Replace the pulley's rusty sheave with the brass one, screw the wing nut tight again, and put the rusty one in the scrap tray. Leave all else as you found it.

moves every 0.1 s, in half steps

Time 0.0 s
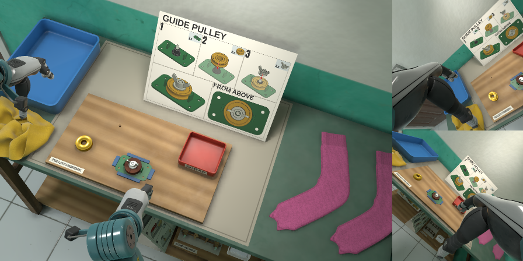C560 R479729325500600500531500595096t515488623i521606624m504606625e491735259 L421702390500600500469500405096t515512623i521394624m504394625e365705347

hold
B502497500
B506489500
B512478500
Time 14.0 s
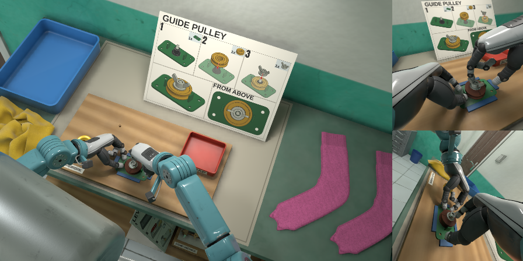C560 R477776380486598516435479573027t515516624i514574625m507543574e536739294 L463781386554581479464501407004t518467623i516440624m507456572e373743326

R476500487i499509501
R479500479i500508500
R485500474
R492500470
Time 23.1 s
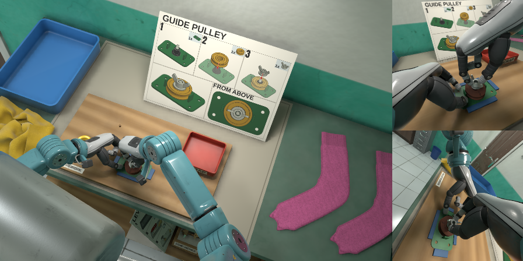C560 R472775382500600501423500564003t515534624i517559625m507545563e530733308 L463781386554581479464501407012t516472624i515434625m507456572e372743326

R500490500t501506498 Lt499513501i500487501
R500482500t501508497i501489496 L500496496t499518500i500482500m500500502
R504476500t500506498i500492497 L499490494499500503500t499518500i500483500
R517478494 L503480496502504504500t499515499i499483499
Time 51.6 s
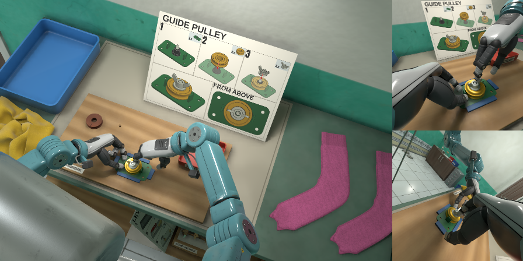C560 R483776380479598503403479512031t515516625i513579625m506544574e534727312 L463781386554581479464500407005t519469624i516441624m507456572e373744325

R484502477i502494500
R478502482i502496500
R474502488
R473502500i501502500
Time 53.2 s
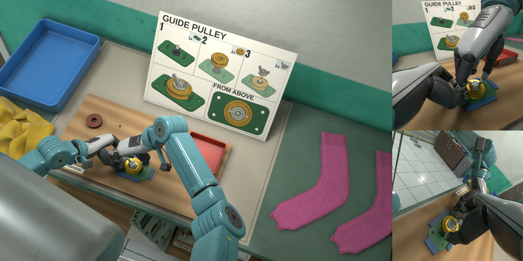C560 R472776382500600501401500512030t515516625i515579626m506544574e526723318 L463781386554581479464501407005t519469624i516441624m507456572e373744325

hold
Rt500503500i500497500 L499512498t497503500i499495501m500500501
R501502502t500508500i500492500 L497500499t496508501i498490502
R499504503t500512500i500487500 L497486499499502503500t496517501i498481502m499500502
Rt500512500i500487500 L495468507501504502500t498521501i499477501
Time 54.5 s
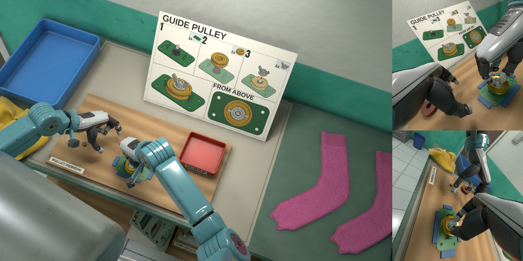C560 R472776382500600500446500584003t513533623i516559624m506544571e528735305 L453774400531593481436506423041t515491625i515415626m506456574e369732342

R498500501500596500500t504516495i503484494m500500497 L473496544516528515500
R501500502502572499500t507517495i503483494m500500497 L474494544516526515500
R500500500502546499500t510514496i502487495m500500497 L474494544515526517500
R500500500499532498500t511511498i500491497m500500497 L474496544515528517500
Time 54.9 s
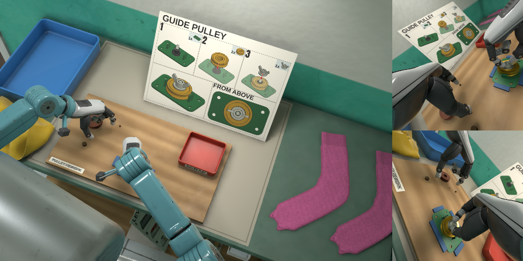C560 R472776382500600500496500600002t508534623i518557624m506544568e517741300 L447773410516598488421505438041t515491625i515415626m506456574e370727349

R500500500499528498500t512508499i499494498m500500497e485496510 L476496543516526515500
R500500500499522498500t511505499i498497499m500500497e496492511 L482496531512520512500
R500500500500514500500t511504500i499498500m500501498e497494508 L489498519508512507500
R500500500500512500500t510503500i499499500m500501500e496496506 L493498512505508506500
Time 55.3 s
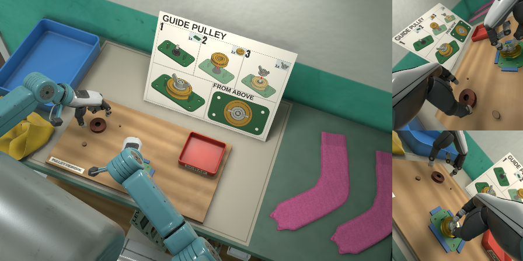C560 R471776382500600500511500599004t508532623i517558625m507544564e515740302 L442772417507600494413503451041t515491625i515415626m506456574e372723354

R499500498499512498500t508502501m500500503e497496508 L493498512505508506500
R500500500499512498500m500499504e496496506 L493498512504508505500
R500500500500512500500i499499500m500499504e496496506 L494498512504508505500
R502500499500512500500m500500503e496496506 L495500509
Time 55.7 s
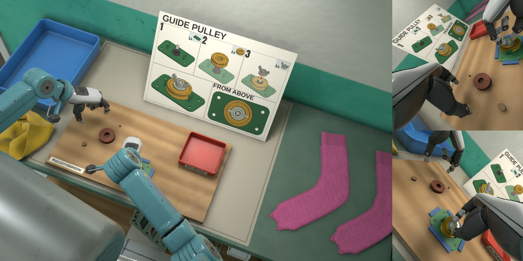C560 R471776382500600500518500598004t505532623i517558625m507544568e515739303 L441772419503600498410501457041t515491625i515415626m506456574e373721356

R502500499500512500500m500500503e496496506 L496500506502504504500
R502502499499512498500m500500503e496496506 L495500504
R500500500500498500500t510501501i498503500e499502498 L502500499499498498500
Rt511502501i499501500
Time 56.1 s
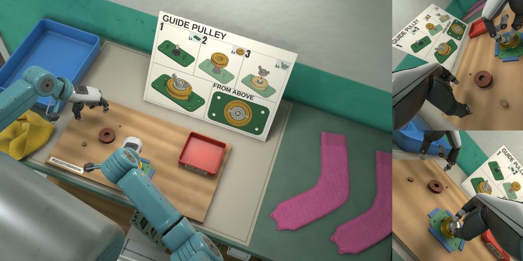C560 R471776382500600500521500598004t504532623i517558625m507544571e515738304 L440772420502600498409501458041t515491625i515415626m506456574e374721356

Ri499503500m500500501
hold
hold
R502500499499474498500t510500501 L507500488501502502500
R502502499499448498500t510493501i498510501m500500501 L519500475
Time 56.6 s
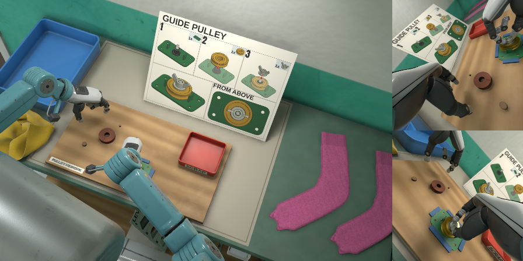C560 R471776382499600500517500598004t505532624i517559625m507544572e517739303 L440772420502600498410501457041t515491625i515415626m506456574e373721356

R502502499500440500500t508483501i498519501m500500502 L535502457503502501500
R502500499500446500500t506478500i498524500 L543504446503504501500
R502500499500460500500t503482500i499518500 L537502453
R502498499500474500500t501491500 L526500467501502502500
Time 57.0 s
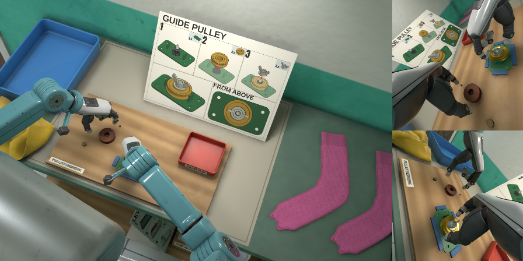C560 R472776382500600500474500597035t515513624i515581625m507543574e526736304 L449772410501600500409500460041t515491625i515415626m506456574e373724353

R502500499i500503500 L515500484
hold
hold
R500500500500500500500
L500502500
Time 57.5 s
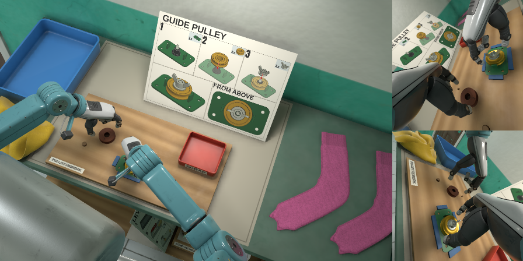C560 R472776382500600500469500595039t515509625i515584625m507544574e528736305 L450772408500600500408500460041t515491625i515415626m506456574e373725353

L498510501
L498520501
L498530501
L500536500
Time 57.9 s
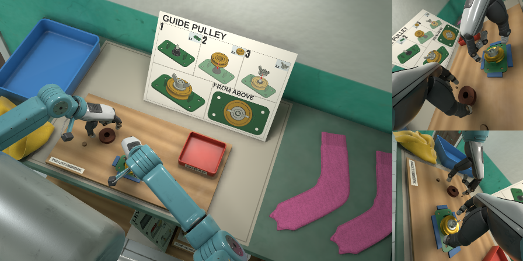C560 R472776382500600500469500595039t515509625i515584625m507544574e528736305 L450776408500600500408500460041t515491625i515415626m506456574e374726352

L500534500
L498526501
L498516501
hold
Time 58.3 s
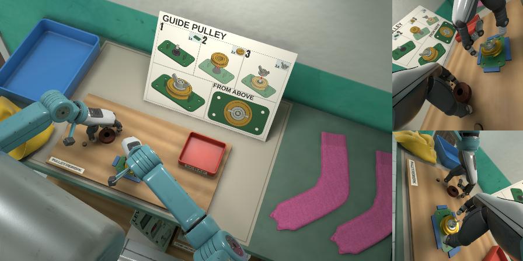C560 R472776382500600500469500595039t515509625i515584625m507544574e528736305 L450782408500600500408500460041t515491625i515415626m506456574e375727351

hold
R500488500 Lt500498500i500501500
R502472499 Lt500492500i500506500
R510450497e519484511 Lt500489500i500510500
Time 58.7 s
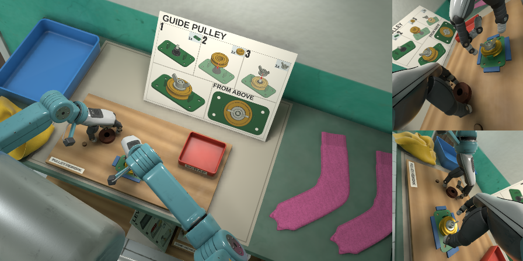C560 R472773382500600500469500595039t515509625i515584625m507544574e528735305 L450782408500600500408500460038t515489625i515416626m506456574e375727351

R522438490 Lt500490500i500510500
R547452473 Lt500491500i500511500
R572474461 Lt501496499i501506499m500500499
R588486453 L500500500t502489497i502514497m501500497
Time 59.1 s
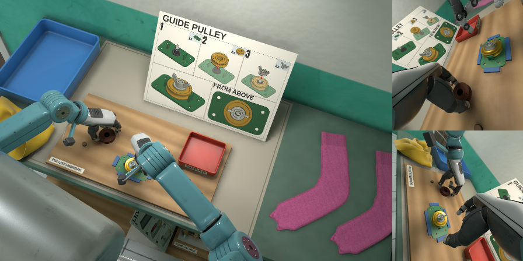C560 R482764377500600500469500595039t515509625i515584625m507544574e538733302 L450781408500600500408500460028t515482625i515422626m506456574e375727351

R592488451 L498498501t502483496i503520496
R592490451 L498486501i502519496m500500497
R592490451 L501470502t501480496i502520496m500500497
R591490449 L505448502m500500497
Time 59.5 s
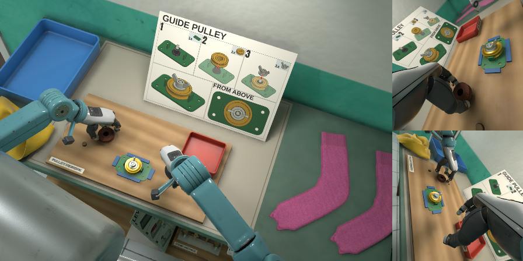C560 R501761367500600500469500595039t515509625i515584625m507544574e554731289 L450779408500600500408500460027t515482624i516424625m506456570e375726352

R591492449 L514436497m500500497
R591492449 L540450492500498500500m500500497
R590490452 L569474487500496500500
R587490455500498500500e558444432 L595490481500494500500m500500497
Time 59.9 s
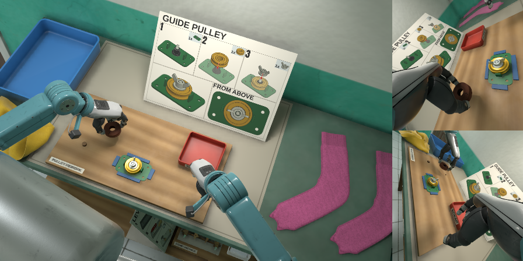C560 R521759356500600500469500595039t515509625i515584625m507544574e568724273 L458769407500600500409500459027t515482624i516424625m506456566e379725354

R580492459 L607496477500494500500
R559494469 L610496475500494500500
R537496480 L609496474500494500500m500499498
R518498491 L609496474500494500500
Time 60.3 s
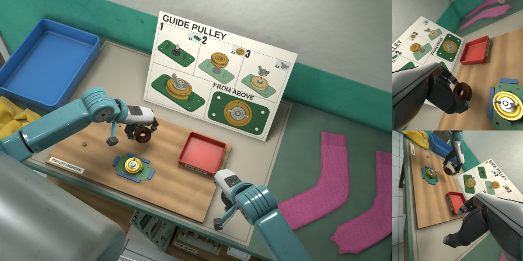C560 R534758349500600501468499595039t515509625i515584625m507544574e576714262 L481769402500600499411499455027t515482624i516424625m506456564e397726356

L610492475502494499500
R500500500 L609492476502494499500
L605494478502494499500
L600502476e589466490
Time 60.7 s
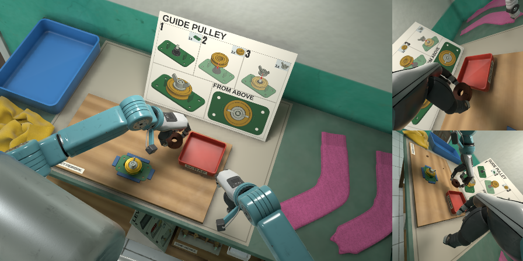C560 R535757349500600500468500595039t515509625i515584625m507544574e576714262 L504768397500600500413499450027t515482624i516424625m506455563e418723354

L591508476500498500500e581454497
L568510485e561458497
L543510492501498497500e539470497
L519506498e517484498
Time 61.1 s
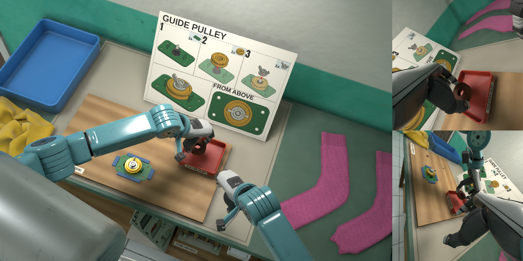C560 R535757349500600500468500595039t515509625i515584625m507544574e576714262 L520770393500600500414499449027t515482624i516424625m506455563e432715353

Le504494500
hold
hold
L496512497
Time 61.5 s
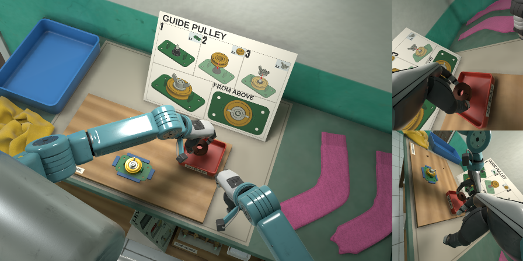C560 R535757349500600500468500595039t515509625i515584625m507544574e576713262 L520770393500600500414500449027t515482624i516424625m506455563e433714353

L494524496e495502504
L494540496e501498502
L497546499e510496497
L501540497e514498493
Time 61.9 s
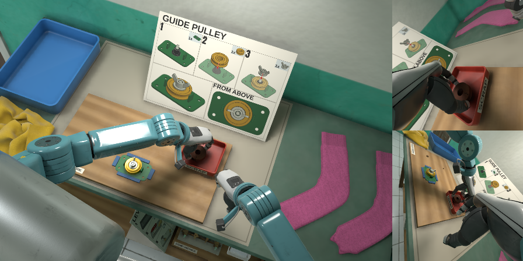C560 R535757349500600500468500595039t515509625i515584625m507544574e576713262 L519779393500600500414500449027t515482624i516424625m506455563e433714353

L500524500e511498495
Le505498497
L498502501
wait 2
L500502500t501489499i501510499
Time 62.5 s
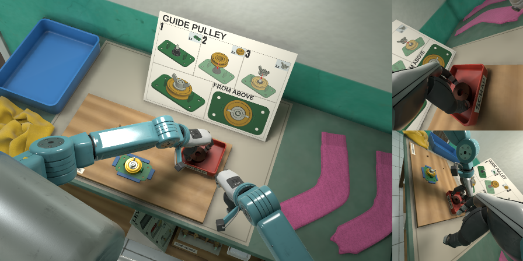C560 R535757349500600500468500595039t515509625i515584625m507544574e576713262 L519780393500600500414500449028t515482625i516424626m506455563e434714352

L500500500t501500500i500501500
Lt500501500i500499500
Lt500502500i500499500
Lt500502500i500498500
Lt500502500i500497500
Lt500506500i500493500m500501504
Li500492500m500502507
Li500493500m500501509
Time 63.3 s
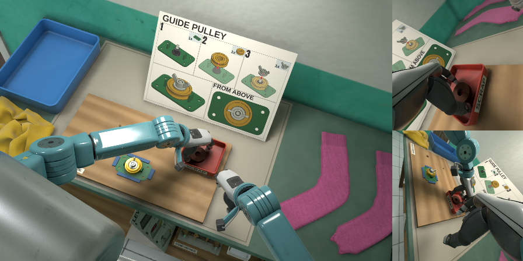C560 R535757349500600500468500595039t515509625i515584625m507544574e576713262 L519781393500600500414500449037t515488625i516416626m506456566e434714352

L500498500i500498500e499496507
L500486500i500501500m500499504e493488517
L498468501i500503500m500500502e484480526
L495440498m500500502e474468537
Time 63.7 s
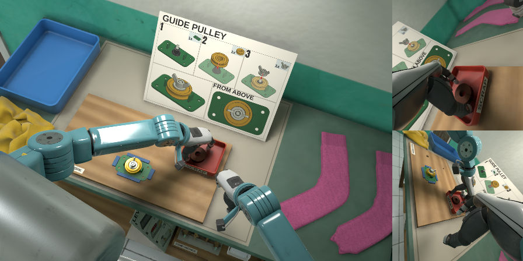C560 R535757349500600500468500595039t515509625i515584625m507544574e576714262 L519777393501600500414500449040t515490624i516415626m506456573e433711355

L488418497e464470540
L467414496
L442424495
L426434494
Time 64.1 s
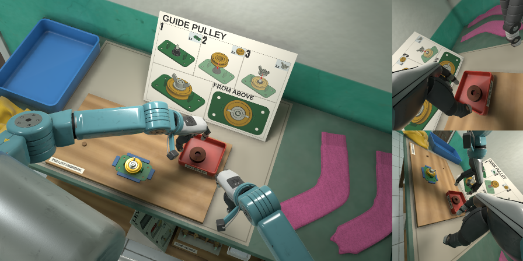C560 R535757349500600500468500595039t515509625i515584625m507544574e576713262 L513760392501600500414501449039t515490624i516416626m506457574e420706364

L422444491
L440458491
L463474493
L483488497
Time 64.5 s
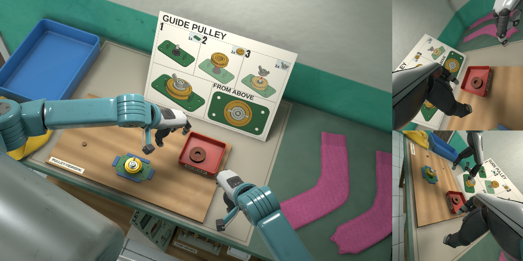C560 R535757349500600500468500595039t515509625i515584625m507544574e576713262 L500751390501600500414501449039t515490624i516416626m506457574e406704369

hold
hold
hold
hold
